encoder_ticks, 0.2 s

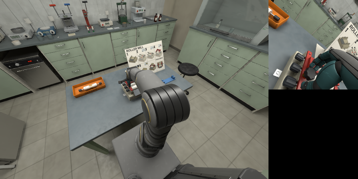R joints 34 -7 21 127 -2 23 7, 446 -79 140, -1 0 -100, 95 -30 -1, 37, tips 13 14 104, 18 64 106, 3 64 105. Torso joints 514. Base. Head -29 50. Camera 6 121 642, 56 -32 -76, -49 -87 0
2434,1972,2287,3493,2027,2311,2125,37,13,14,104,18,64,106,3,64,105,514,0,0,2048,1715,2614

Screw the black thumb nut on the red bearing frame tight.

2345,2006,2120,3462,2409,2376,1496,38,13,14,104,18,64,106,3,64,105,514,0,0,2048,1716,2614
